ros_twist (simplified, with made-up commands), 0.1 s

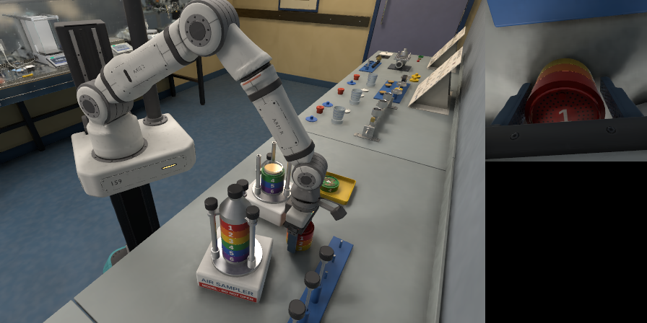R 530 346 17, 0 0 -100, 42 -91 0, 83. Base. Camera 896 -47 613, -72 42 -56, 51 86 0

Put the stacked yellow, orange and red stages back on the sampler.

twist: {linear: {x: -0.003, y: 0.008, z: -0.001}, angular: {x: 0.02, y: 0.04, z: 0.00}}
gripper: {position: 0.065}
cmd_vel: {linear: {x: 0.000, y: 0.000}, angular: {z: 0.00}}
